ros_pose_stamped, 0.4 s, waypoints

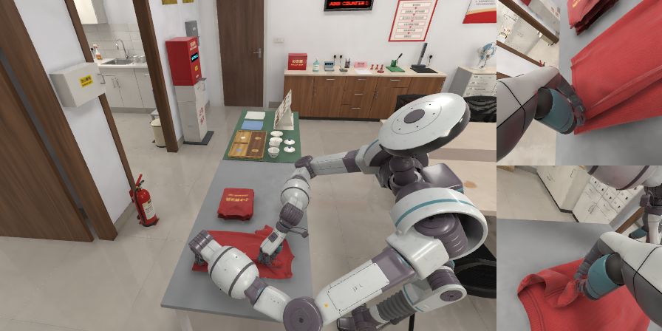R 568 61 46, 2 2 -100, 77 63 3, 0, tips 15 52 151, 26 66 153, 6 71 155. L 894 92 39, 20 15 -97, -31 95 9, 0, tips 22 -53 151, 30 -70 154, 6 -66 153. Base. Camera 543 809 1075, 13 -82 -55, -99 -14 -2
right_pose: {position: {x: 0.5682, y: 0.0606, z: 0.0464}, orientation: {x: 0.427, y: 0.904, z: 0.016, w: 0.006}}
right_gripper: {position: 0.0000}
right_thumb: {thumb_x: 0.0149, thumb_y: 0.0525, thumb_z: 0.1508}
right_index: {index_x: 0.0260, index_y: 0.0659, index_z: 0.1534}
right_middle: {middle_x: 0.0055, middle_y: 0.0713, middle_z: 0.1548}
left_pose: {position: {x: 0.8942, y: 0.0920, z: 0.0390}, orientation: {x: -0.153, y: 0.980, z: 0.061, w: 0.113}}
left_gripper: {position: 0.0000}
left_thumb: {thumb_x: 0.0218, thumb_y: -0.0530, thumb_z: 0.1512}
left_index: {index_x: 0.0299, index_y: -0.0703, index_z: 0.1540}
left_middle: {middle_x: 0.0058, middle_y: -0.0660, middle_z: 0.1528}
base: {forward: 0.0000, left: 0.0000, turn_left: 0.000}

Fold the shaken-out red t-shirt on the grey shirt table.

right_pose: {position: {x: 0.5788, y: 0.0890, z: 0.0786}, orientation: {x: 0.384, y: 0.923, z: 0.016, w: 0.006}}
right_thumb: {thumb_x: 0.0253, thumb_y: 0.0803, thumb_z: 0.1383}
right_index: {index_x: 0.0291, index_y: 0.0467, index_z: 0.1448}
right_middle: {middle_x: 0.0067, middle_y: 0.0581, middle_z: 0.1487}
left_pose: {position: {x: 0.8940, y: 0.1091, z: 0.0552}, orientation: {x: -0.148, y: 0.981, z: 0.037, w: 0.118}}
left_thumb: {thumb_x: 0.0235, thumb_y: -0.0678, thumb_z: 0.1464}
left_index: {index_x: 0.0294, index_y: -0.0579, index_z: 0.1502}
left_middle: {middle_x: 0.0067, middle_y: -0.0625, middle_z: 0.1516}
